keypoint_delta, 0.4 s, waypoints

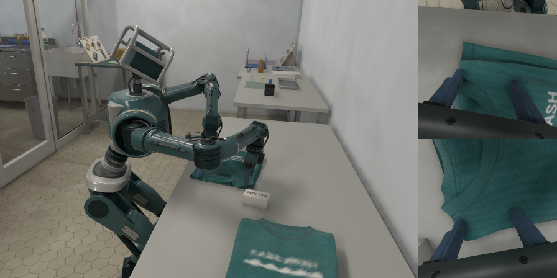R 179 637 1193, -10 99 4, 33 0 95, 70. L 1 633 1253, -10 99 4, 33 0 95, 70. Base. Camera 1468, 1 37 93, 100 -3 0

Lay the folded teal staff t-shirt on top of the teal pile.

R499508501 L499507501
